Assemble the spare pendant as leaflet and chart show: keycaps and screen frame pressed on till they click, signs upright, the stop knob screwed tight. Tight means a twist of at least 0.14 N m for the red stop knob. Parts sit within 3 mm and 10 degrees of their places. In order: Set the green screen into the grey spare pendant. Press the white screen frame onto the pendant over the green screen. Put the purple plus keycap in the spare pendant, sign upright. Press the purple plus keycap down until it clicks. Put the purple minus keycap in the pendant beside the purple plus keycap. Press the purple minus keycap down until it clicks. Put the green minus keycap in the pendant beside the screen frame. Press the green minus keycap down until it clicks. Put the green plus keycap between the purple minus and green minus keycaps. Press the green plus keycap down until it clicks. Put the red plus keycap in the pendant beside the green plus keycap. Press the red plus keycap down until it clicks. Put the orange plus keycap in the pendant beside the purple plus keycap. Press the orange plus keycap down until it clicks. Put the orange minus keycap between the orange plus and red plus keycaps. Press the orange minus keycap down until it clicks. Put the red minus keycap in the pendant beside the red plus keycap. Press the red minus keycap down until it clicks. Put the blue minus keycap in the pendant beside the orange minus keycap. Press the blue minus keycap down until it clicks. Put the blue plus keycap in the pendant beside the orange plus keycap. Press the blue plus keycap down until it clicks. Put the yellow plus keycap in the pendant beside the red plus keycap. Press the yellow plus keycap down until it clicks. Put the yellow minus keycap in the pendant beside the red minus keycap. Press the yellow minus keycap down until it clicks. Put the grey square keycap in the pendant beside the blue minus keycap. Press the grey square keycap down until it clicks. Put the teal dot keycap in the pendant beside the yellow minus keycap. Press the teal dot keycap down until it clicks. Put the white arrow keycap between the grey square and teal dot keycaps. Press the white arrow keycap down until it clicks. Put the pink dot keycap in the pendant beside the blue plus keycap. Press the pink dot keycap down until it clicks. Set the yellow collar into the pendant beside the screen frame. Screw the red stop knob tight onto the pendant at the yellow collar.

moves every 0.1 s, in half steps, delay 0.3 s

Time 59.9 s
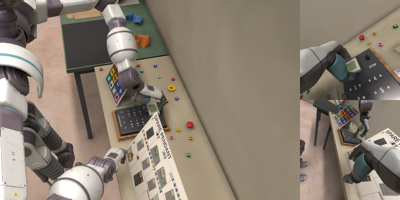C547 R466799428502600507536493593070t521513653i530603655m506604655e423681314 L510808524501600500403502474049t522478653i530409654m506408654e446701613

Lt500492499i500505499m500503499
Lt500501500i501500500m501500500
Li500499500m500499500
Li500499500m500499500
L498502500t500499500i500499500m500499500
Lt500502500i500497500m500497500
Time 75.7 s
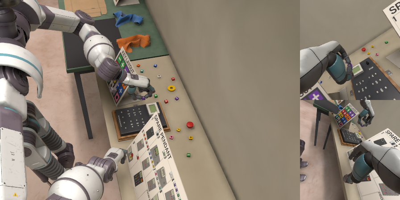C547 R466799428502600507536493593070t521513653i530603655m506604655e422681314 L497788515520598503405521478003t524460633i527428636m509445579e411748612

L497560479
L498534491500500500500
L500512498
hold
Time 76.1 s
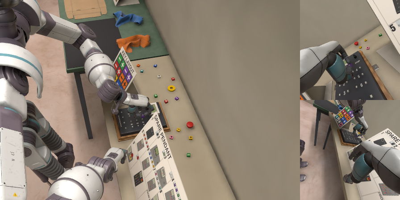C547 R466799428502600507536493593070t521513653i530603655m506604655e423681314 L497806506519598505405520475003t524460633i527428636m509445579e411757602

L498502500
Lt503489496
hold
hold
hold
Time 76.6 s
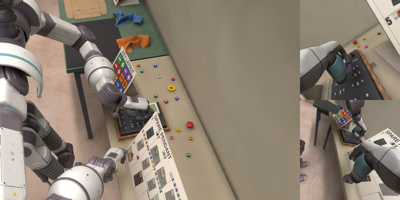C547 R466799428502600507536493593070t521513653i530603655m506604655e422681314 L497808506519598505405520474003t524460633i527428636m509445579e411758601

hold
L502502484500492500500
L503502470500486500500
L504502466500486500500
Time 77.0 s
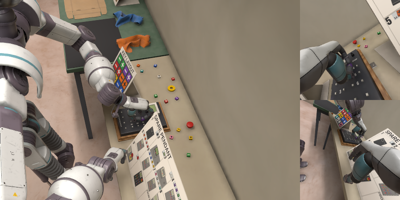C547 R466799428502600507536493593070t521513653i530603655m506604655e422681314 L497808506519598505405520475003t525460634i527428636m509445579e411758601

L506500477502490500500
L503504486e511504482
L501510496e505500495
L501510502
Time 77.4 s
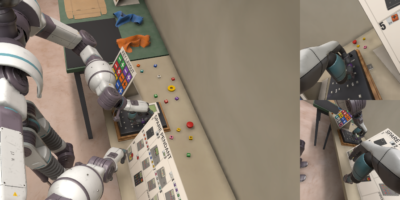C547 R466799428502600507536493593070t521513653i530603655m506604655e422681314 L497808501518598507408520467003t525460634i527428636m509445579e414763593

L501510502
L505506503
L505506503
L503508503
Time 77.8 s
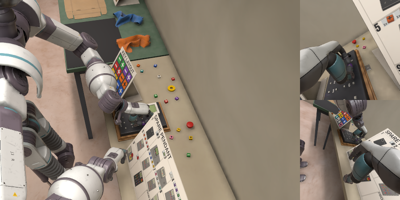C547 R466799428502600507536493593070t521513653i530603655m506604655e422681314 L497810500518598507408519466003t525460634i527428636m509445579e414763592

hold
L502504500
hold
hold
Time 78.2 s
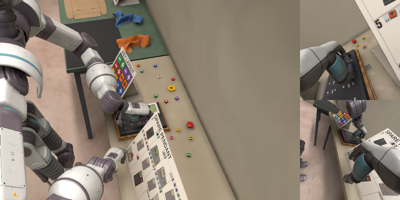C547 R466799428502600507536493593070t521513653i530603655m506604655e422681314 L498811501518598507408519466003t524460634i527428636m509445579e414763593

hold
L500502500
L500504500
L500504500
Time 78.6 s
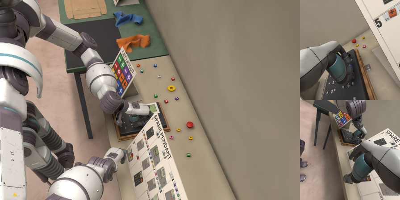C547 R466799428502600507536493593070t521513653i530603655m506604655e422681314 L498812501518598507408519466003t524460634i527428636m509445579e414763593

hold
L500504500
hold
hold
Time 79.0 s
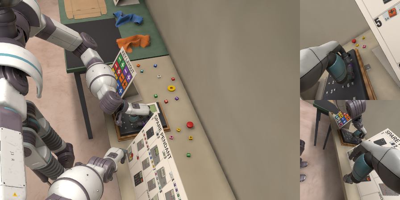C547 R466799428502600507536493593070t521513653i530603655m506604655e422681314 L498812501518598507408520466003t525460634i527428636m509445579e414763593

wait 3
Lt501494498i501505498
L500506500t500501500i500501500
L500504500i500499500
L498502500
L498496500t500501500i500498500
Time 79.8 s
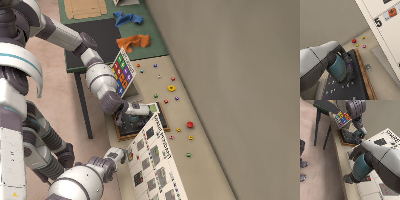C547 R466799428502600507536493593070t521513653i530603655m506604655e422681314 L498812501518598507408520466003t524460634i527428636m509445579e414763593

L500490500t500502500
L504486501t500505500i499494500m500500501
L506486501i499493500m500501507
L513492505t500502500m500500507
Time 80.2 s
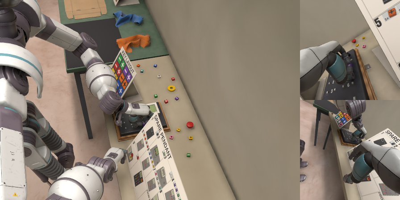C547 R466799428502600507536493593070t521513653i530603655m506604655e422681314 L498811501518598507408520466005t524461634i527426636m509445579e414763593

L519496507m500500507e511490505
L521496507498500501500t500499499m500500507
L519498507m500500506
L511506505m500500505
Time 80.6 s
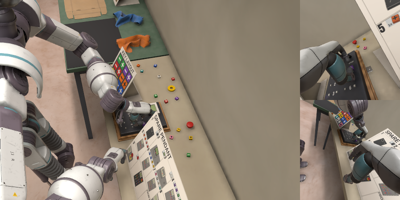C547 R466799428502600507536493593070t521513653i530603655m506604655e422681314 L500809502518598507408519466012t524465634i526419636m509445586e415762593

L503514503i500501499
L500516500
L498518500t500500501
L500516500
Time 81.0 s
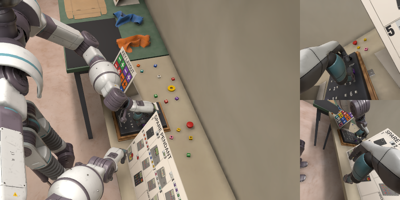C547 R466799428502600507536493593070t521513653i530603655m506604655e422681314 L503810503517598506408518466011t524464633i526419636m509445592e416761593

hold
Lt500503503
Lt501503504
L501510502
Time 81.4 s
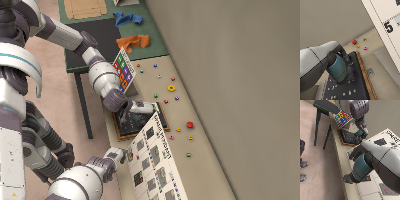C547 R465799428502600507536493593070t521513653i530603655m506604655e422681314 L503811502517598506408518466009t524462631i526420635m509445593e415762593

L501498502t501504504
L501488502t501504504
L502486500t500505504
Lt500502501
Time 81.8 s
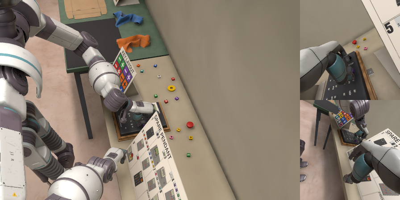C547 R465799428502600507536493593070t521513653i530603655m506604655e422681315 L503811502517598506408518466008t524462632i526420635m509445593e415762593

Lt500499498
hold
Le510492502
Le528474511
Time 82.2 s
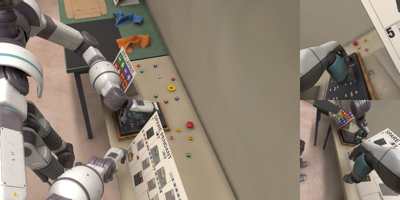C547 R466799428502600507536493593070t521513653i530603655m506604655e422681314 L503808503517598506408518466012t525466635i526420635m509445593e416761593

Le545454518
Le553444519
Le555442518
Le554442514
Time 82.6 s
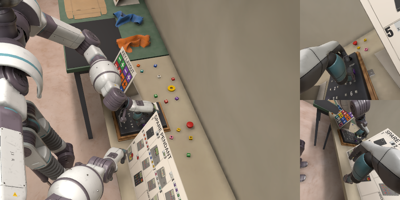C547 R466799428502600507536493593070t521513653i530603655m506604655e422681314 L503809503518598506408519466011t525464633i526420635m509445593e420757595

Le555440510
L502498500e556436506
Le555438503
Le554436499
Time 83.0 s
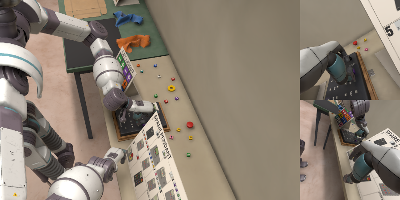C547 R466799428502600507536493593070t521513653i530603655m506604655e422681314 L503808503518598506408519466011t525464633i526420635m509445593e432745599

Le553436495
Le552434490
Le550434488
Le551432484
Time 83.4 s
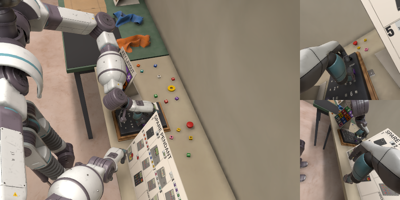C547 R466799428502600507536493593070t521513653i530603655m506604655e422681314 L503808503518598506408519466011t525464633i526420635m509445593e442732599

Le550432480
L500500502e550432475
Le549430471
Le548430467
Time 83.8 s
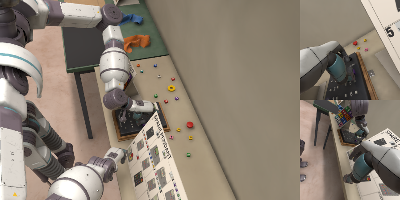C547 R466799428502600507536493593070t521513653i530603655m506604655e422681314 L503809502518598506408519466011t525464633i526420635m509445593e453718596

Le545430462
Le544432457
Le543430453
Le540432448
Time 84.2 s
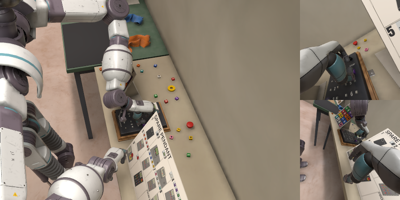C547 R466799428502600507536493593070t521513653i530603655m506604655e422681314 L503809503518598506408519466011t525464633i526420635m509445593e462704590

L502498500502500500500e536434447
Le524454461
hold
hold
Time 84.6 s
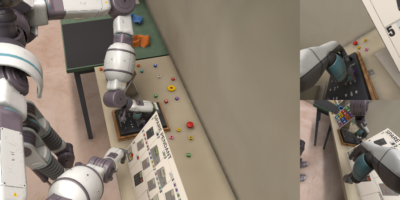C547 R466799428502600507536493593070t521513653i530603655m506604655e422681314 L503808503518598506408519466011t525464633i526420635m509445593e470690580

hold
hold
L501490502t500501500i500498500e495500511
L508478508500498502500t499502500e486502532
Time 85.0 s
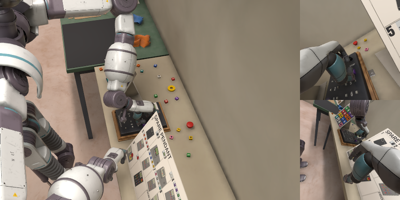C547 R466799428502600507536493593070t521513653i530603655m506604655e422681314 L503809503518598506408519466011t525464633i526420635m509445593e471688578

L528470536497490503500e464516569
L551470567496482507500e451518587
L568484591498476510500e458504576
L580498599499472512500e474488547
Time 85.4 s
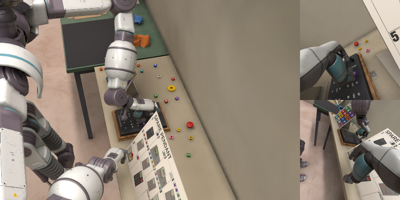C547 R466799428502600507536492593070t521513653i530603655m506604655e422681314 L506805505517598507409518464013t524466633i526418635m509445593e468689584

L586510594503466513500e491492518
L587512588507460512500e503500497
L577524586509454506500e508520484
L569532587508450500500e507534479
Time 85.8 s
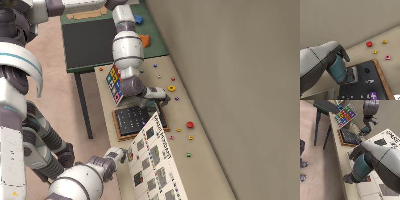C547 R466799429502600507536493593070t521513653i530603655m506604655e422681315 L521803525507599508417510446014t524466633i526418635m509445593e462688595

L556542590506448491500e501544482
L544546587504452484500e498550485
L531548572504462483500e495548486
L520546550506472485500e498544485
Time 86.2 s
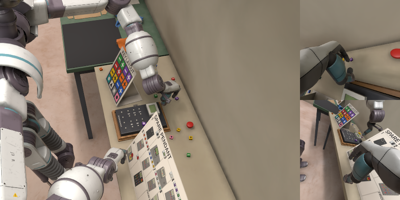C547 R466799428502600507536493593070t521513653i530603655m506604655e422681314 L534808541500599513436510424014t524466633i526418635m509445593e463692593

L510532525505484489500
L504518509
L500508502
hold
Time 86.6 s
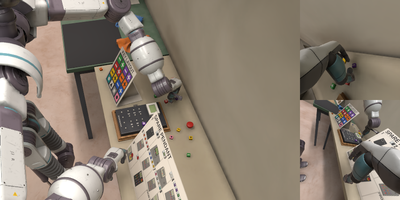C547 R466799428502600507536493593070t521513653i530603655m506604655e422681314 L540818555507598516459518410014t524466633i526418635m509445593e462703590

L498502500500498500500
hold
L500500500500500500500
L500500500
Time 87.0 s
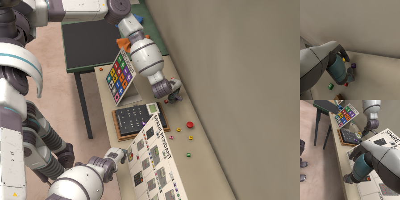C547 R466799428502600507536493593070t521513653i530603655m506604655e422681314 L540819555508598517460519410014t524466633i526418635m509445593e462704589

hold
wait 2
L500490498500496500500t500499500
L499480498498490500500
L498478491497470495500
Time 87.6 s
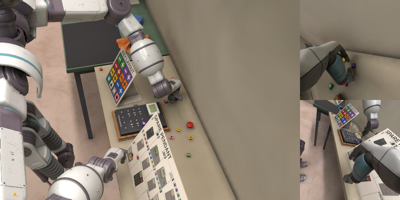C547 R466799428502600507536493593070t521513653i530603655m506604655e422681314 L540819555508598517460519410014t524466633i526418635m509445593e462704589

L495488486496448493500e513522466
L493500478497436487500e515536450
L496504476501436482500e513542448
L487512484504446483500e505544456
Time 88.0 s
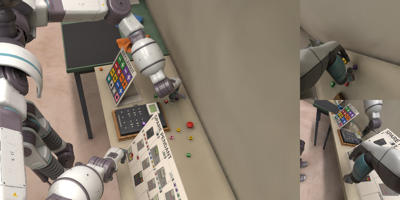C547 R465799428502600507536493593070t521513653i530603655m506604655e422681314 L539816554507598516480517404013t524465633i526418635m509445593e463705587

L481518495505458487500e502538469
L487518501504476491500
L495516503
hold
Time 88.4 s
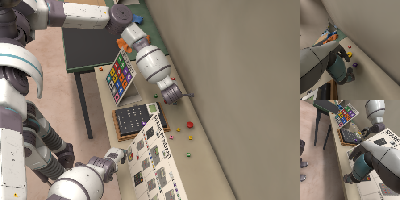C547 R466799428502600507536493593070t521513653i530603655m506604655e422681314 L537817551512597521520518404013t524465633i526418635m509445593e465713579

L500502500
hold
hold
hold
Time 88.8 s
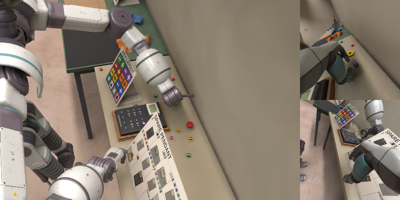C547 R466799428502600507536493593070t521513653i530603655m506604655e422681314 L537819552513597522524519405013t524465633i526418635m509445593e464715578

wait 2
L500490500500502500500
L500480500499506504500
L503476503499524512500
L504482507499544520500e501460527
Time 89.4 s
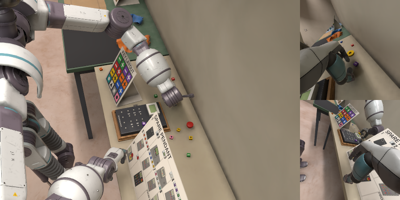C547 R466799428502600507536493593070t521513653i530603655m506604655e423681314 L537819551513597522523519405013t524465633i526418635m509445593e464715578

L508490510500556525500e501454529
L508496508501560527500e500456525
L507502506505560528500e501464521
L507504504508558525500e502466517
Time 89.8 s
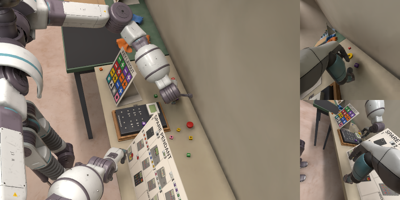C547 R466799428502600507536493593070t521513653i530603655m506604655e422681314 L538815552506598519495520402013t524465633i526418635m509445593e465708583

L505514503507550520500e502478509
L505518503507538514500
L501518502502520507500
L500516500500508502500
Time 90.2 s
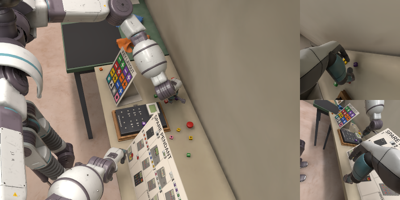C547 R466799428502600507536493593070t521513653i530603655m506604655e422681314 L539816554497597524454520414013t524465633i526418635m509445593e465701585

hold
L500502500500500500500
hold
hold
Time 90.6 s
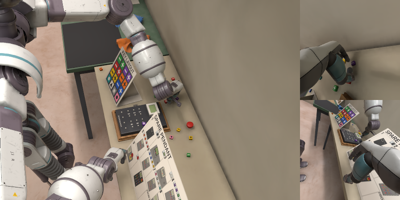C547 R466799428502600507536493593070t521513653i530603655m506604655e422681314 L539819554496597526445519419013t524465633i526418635m509445593e465702585

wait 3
L514502501500494500500
L528504503500490500500
L524506502
L510508501
L502508500
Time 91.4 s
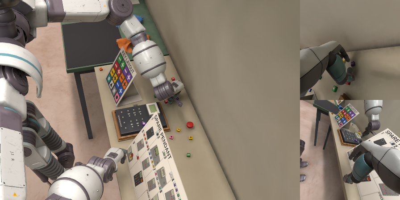C547 R466799428502600507536493593070t521513653i530603655m506604655e422681314 L540819554495597525447519417013t524465633i526418635m509445593e465702585

L498508500
L500508502
L500508500
L500506500
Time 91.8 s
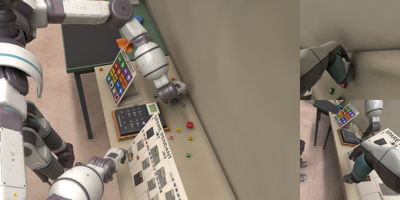C547 R466799428502600507536493593070t521513653i530603655m506604655e422681314 L543821554495597525449519416013t524465633i526418635m509445593e466705582

hold
hold
Lt501500500i500501500
L500500502t500496500i500505500
hold
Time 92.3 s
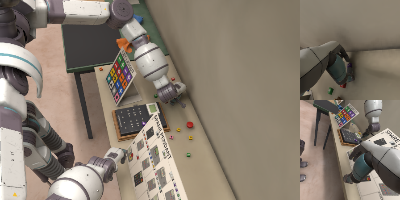C547 R466799428502600507536493593070t521513653i530603655m506604655e422681314 L543822554495597525448519416012t524465633i526418635m509445593e466706582

Li500505500
Lt500498500i500505500
hold
Lt500498500i500505500
Lt500501500i500500501
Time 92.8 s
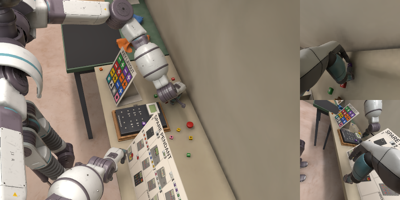C547 R466799428502600507536493593070t521513653i530603655m506604655e422681314 L543822555495597525448519416006t524461633i526423635m509445593e466706582

Lt501498499i501503499m500500499
Lt501494497i501506496m500501496
Lt501491496i502509495
Lm500500496
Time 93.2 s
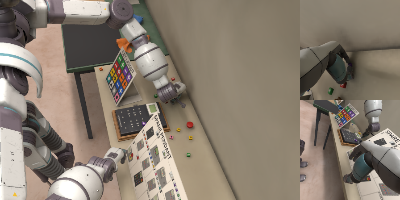C547 R466799428502600507536493593070t521513653i530603655m506604655e422681314 L543822555495597525448519416004t524461633i527426636m509445593e466705582

Lt501490497i502509496m500500496
L500494500m500500496e504490501
L500488500m500500496e503486503
L500482500t500491496i501510495m500500496e502484507
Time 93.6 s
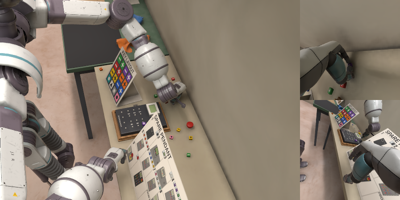C547 R466799428502600507536493593070t521513653i530603655m506604655e422681314 L543822555495597525448519416003t525460633i527427635m509446588e466705582

L497472497e499480510
L484450483500508502500m500500496e499462522
L467430469500516502500e496444532
L448424452500524500500e493438535
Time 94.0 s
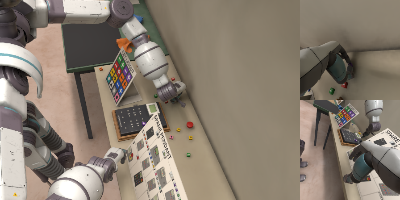C547 R466799428502600507536493593070t521513653i530603655m506604655e422681314 L543819555495597525448519417002t525459633i527427636m509446583e466702583

L433434440500530500500m500498498e493444529
L424450431500534502500e495454521
L422462427500536502500e499462514
L420476424500538502500e503474505
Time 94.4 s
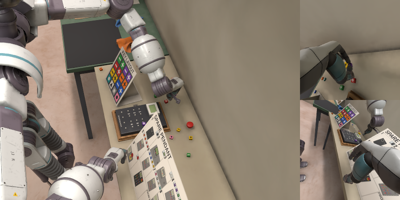C547 R466799428502600507536493593070t521513653i530603655m506604655e422681314 L535806547499597526438519424002t525459633i527427636m509446580e465691590

L418486424500538502500e505482497
L416500423500540502500e504500491
L416512423500540502500e494534499
L420530426500538502500e495552495
